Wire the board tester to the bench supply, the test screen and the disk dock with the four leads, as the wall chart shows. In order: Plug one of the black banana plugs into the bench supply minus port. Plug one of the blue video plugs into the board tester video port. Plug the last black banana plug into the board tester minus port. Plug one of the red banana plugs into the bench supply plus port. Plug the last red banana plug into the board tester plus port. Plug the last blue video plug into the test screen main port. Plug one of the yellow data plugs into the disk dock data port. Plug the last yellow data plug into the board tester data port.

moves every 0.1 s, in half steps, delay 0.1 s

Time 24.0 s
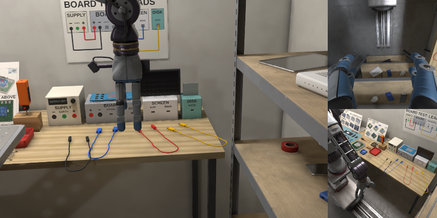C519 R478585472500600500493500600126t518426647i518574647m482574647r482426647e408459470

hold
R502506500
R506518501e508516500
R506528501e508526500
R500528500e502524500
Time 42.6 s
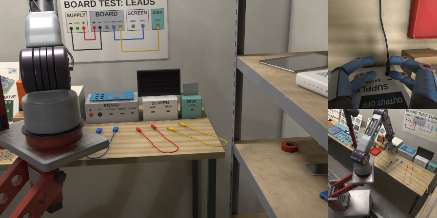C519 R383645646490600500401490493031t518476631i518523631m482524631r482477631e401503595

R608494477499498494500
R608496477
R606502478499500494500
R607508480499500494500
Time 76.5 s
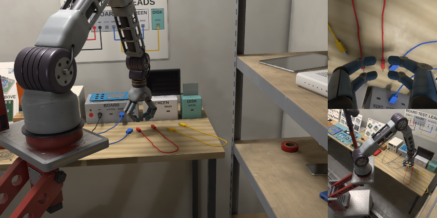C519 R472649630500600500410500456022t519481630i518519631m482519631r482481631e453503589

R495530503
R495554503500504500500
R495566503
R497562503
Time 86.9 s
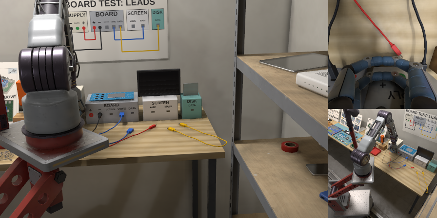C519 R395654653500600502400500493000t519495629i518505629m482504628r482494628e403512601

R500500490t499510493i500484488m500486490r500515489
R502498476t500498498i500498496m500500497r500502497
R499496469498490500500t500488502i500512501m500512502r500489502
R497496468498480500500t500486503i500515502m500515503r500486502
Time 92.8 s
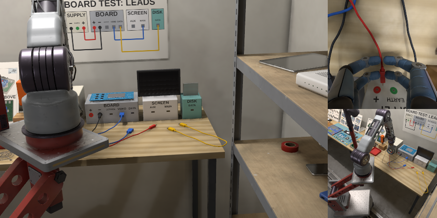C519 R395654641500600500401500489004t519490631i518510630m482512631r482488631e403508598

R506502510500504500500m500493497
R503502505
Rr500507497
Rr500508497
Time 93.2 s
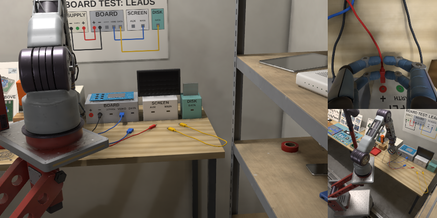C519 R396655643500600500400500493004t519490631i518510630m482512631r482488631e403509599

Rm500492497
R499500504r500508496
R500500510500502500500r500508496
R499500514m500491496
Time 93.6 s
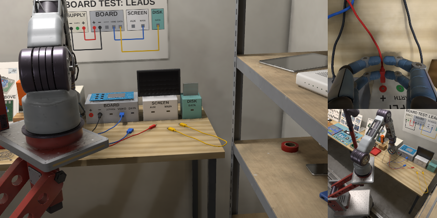C519 R396655644500600500400500493004t519490631i518510630m482512632r482488631e403509599

R499500512500502500500r500509495
R500500510m500491495
R500500510
R500500510
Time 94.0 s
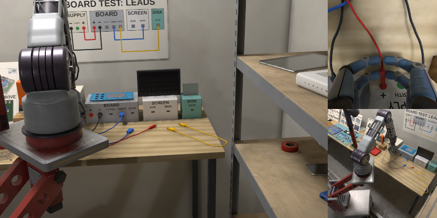C519 R396655646500600500400500494004t519490631i518510630m482511631r482488631e403510599

R500498510t500501499i500499500m500493496r500507496
R500498510t500505499i500496500m500497498r500503498
Rt500505500i500495500m500498499r500502499
Ri500495500m500499499r500502499
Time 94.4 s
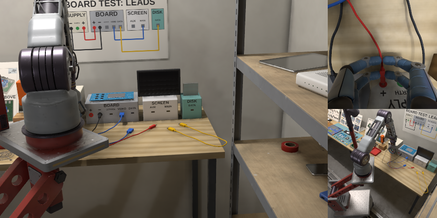C519 R395655648500600500400500494000t519493631i518507631m482512631r482488631e403511600

Rt500504500i500495500r500501499
Rt500505499i500494499
R500500502t500503499i500496499
Rt500506495i500489493m500490495r500510495
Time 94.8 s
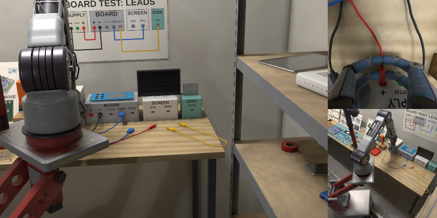C519 R395655648500600500400500494000t519494633i518507633m482513631r482487631e403511600

Rt500513490i500480485m500481488r500520488
Rt500518484i500473476m500474480r500527480
Ri500473477
Rm500474481r500526481
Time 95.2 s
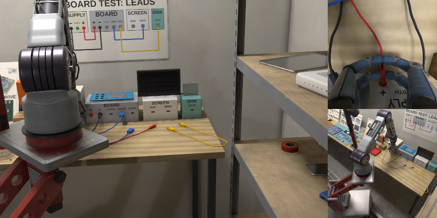C519 R395655648500600500400500494000t519494632i518506632m482512631r482489631e403511600

R500498502
hold
R501498506
R500498508
R500498510
R499498512
R501498515
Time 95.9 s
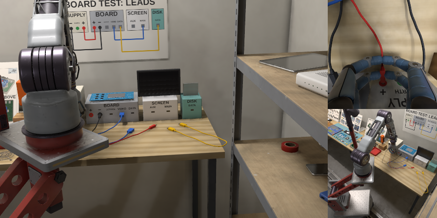C519 R395655648500600500400500494000t519494632i518506632m482512631r482489631e403511600

R500498516
R500498518
R500500516
hold
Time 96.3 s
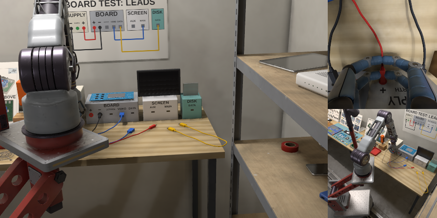C519 R395655650500600500400500494000t519494632i518506632m482512631r482489631e403512601

hold
R500498508
R500498502
R500500498
hold
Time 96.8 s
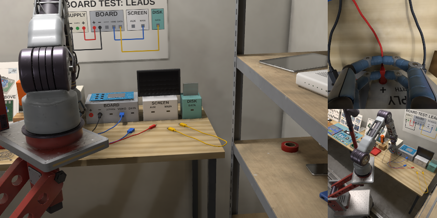C519 R395654650500600500400500494000t519494632i518506632m482512631r482489631e403511600

R501500496
hold
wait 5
R500500502
R499502504i500474478
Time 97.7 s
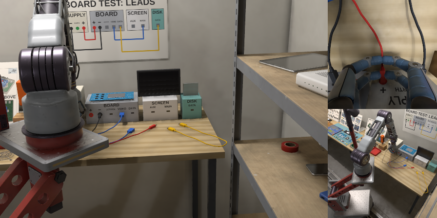C519 R395654649500600500400500494000t519494632i518506632m482512631r482489631e403511600

Rt499510490i500483485m500482487r500518487
Rt499495496i500502495m500498496r500501496
Rt500484498i500516498m500511499r500489499
Rt500482500i500519500m500513500r500486500
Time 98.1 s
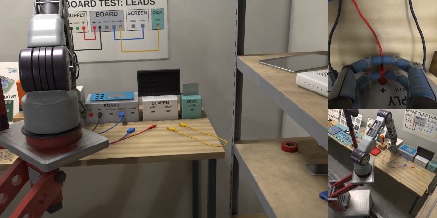C519 R395655650500600500400500494000t518491629i518506629m482512630r482488629e403512600

Rm500513501r500486501
R500500500t500495501i500507501m500506501r500494501
Rm500501500
Rt500501500r500501500
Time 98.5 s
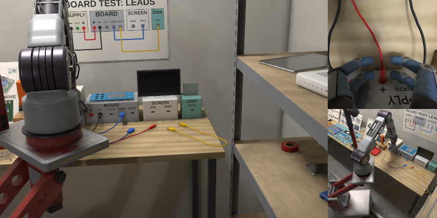C519 R395655650500600500400500494033t518475631i518524630m482525630r482475630e403512600

Rr500501500
R500496500
R500478498
R507460496500502500500t500501500i500498500m500499500r500501500
R539454493500510500500t500504500i500496500m500495500r500505500
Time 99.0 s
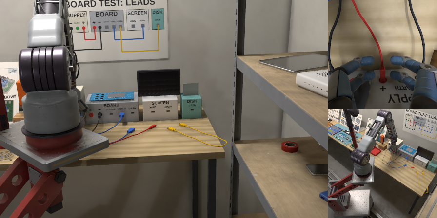C519 R395652650500600500400500494032t518476631i518524630m482524630r482476630e404508599

R575462489498520500500t500504499i500494498m500494498r500506498
R600474487498526501500t500499500i500499500m500499500r500501500
R606484488500528500500t500501500i500499500m500499500r500501500
R610492487500528500500t500504498i500492497m500492497r500508497
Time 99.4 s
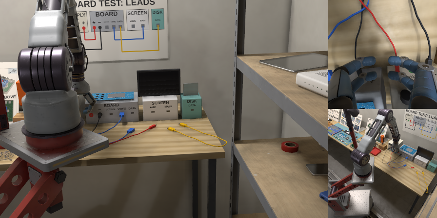C519 R411645648499600500400499509026t518478630i518520630m482520630r482480630e416503596

R608496487500528500500t500501500i500499501m500500501r500500501
R610498485500528500500t500501500i500498500m500498500r500502500
R610500487500528498500t500499501i500504502m500503502r500497502
R612504488500528498500t500500501m500502501
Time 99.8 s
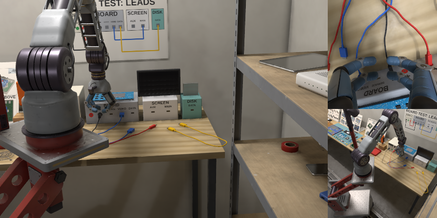C519 R434644645499600500404499528020t518481630i518517630m482517630r482482630e430502594

R610510489498528500500
R608512487498528500500
R608514487500528498500
R610516485500528498500
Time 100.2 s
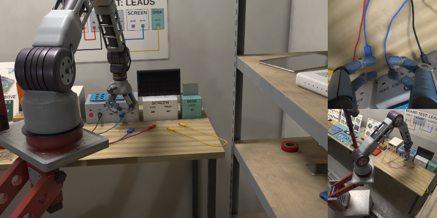C519 R456646643499600500412500547023t518480631i518519631m482519630r482481630e444504593

R606516486500528500500
R587514490500524500500
R563510493500516498500
R533504498500508498500
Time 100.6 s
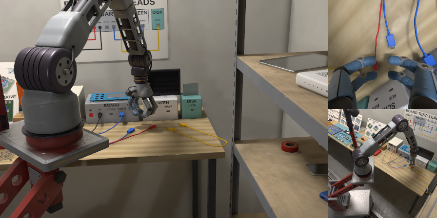C519 R476649641499600500422499562023t518480631i518519631m482519630r482481630e456509592

R513500499
hold
hold
R500514500
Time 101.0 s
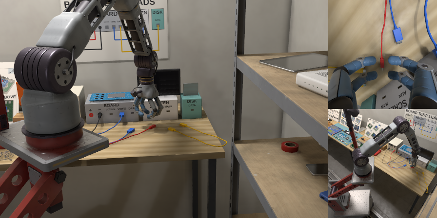C519 R479649641500600500423500564023t518480631i518519631m482519630r482481630e456509592

R500530498500498500500
R501554496500494500500
R501564496500494500500
R499560496500496500500
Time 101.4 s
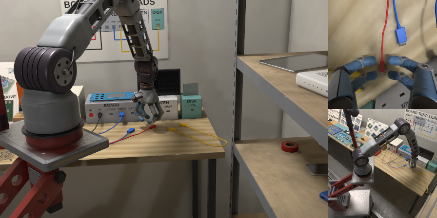C519 R479659640500600500421500562023t518480631i518519631m482519630r482481630e458516595

R500542498
R500522500
hold
hold
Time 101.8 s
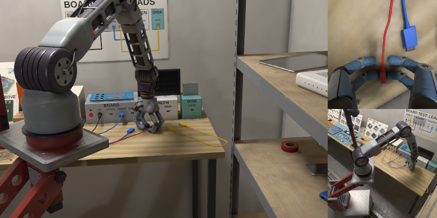C519 R479664640500600500421500561023t518480631i518519631m482519630r482481630e459520597

Rt500503500i500498500m500498500r500502500
Rt500506500i500495500m500495500r500505500
hold
Rt500504500i500495500m500495500r500505500
Rt500503500i500495500m500495500r500505500
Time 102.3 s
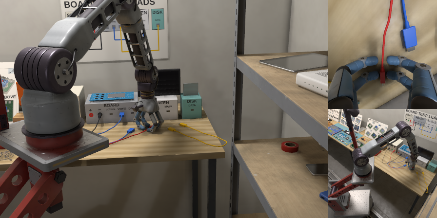C519 R479664640500600500421500561013t518486631i518515631m482515630r482485630e459520597

Ri500495500m500495500
Rt500498500i500499500m500499500r500501500
Rt500502497i500495496m500494496r500506496
Rt500507494i500488492m500486491r500514491
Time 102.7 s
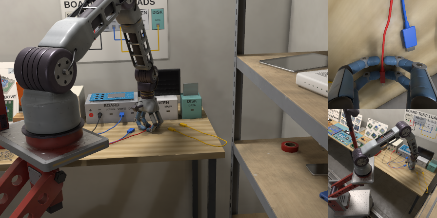C519 R479664640500600500421500561008t518487631i518511630m482513631r482487631e459520597

Rt500512492i500482488m500480486r500520486
Rt500511494i500484490m500479486r500522486
Rt500508496i500488494m500482489r500519489
Rm500482490r500519490
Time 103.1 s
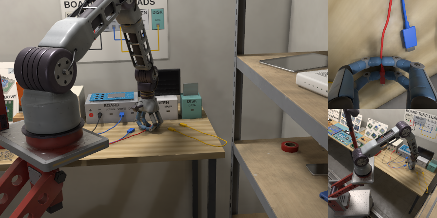C519 R479664640500600500421500561000t518491628i518506627m482511630r482488630e459520597

Rt500507496i500490494m500483491r500517491
Rt500506497i500492496m500485493r500515493
Rt500504498i500494497m500488494r500513494
Rt500503499i500496499m500490496r500510496
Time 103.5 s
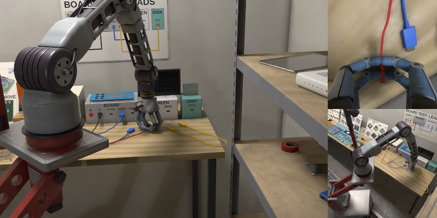C519 R479664640500600500421500561000t518491629i518506628m482511631r482488631e459520597

R500498500t500501500i500499500m500493497r500508497
R498486500m500494498r500507498
R496470501i500500501r500506498
R493446502498494500500t500500499m500495498
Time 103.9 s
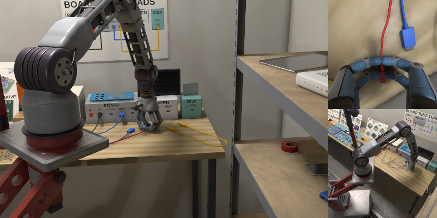C519 R479661640500600500421500561000t518492630i518506629m482512632r482488632e458517596

R487428501499488498500t500499500i500501500
R475414500499478498500t500498501i500504501m500498499r500502498
R459414500499472496500t500499501m500498498
R432442502497468495500r500503498
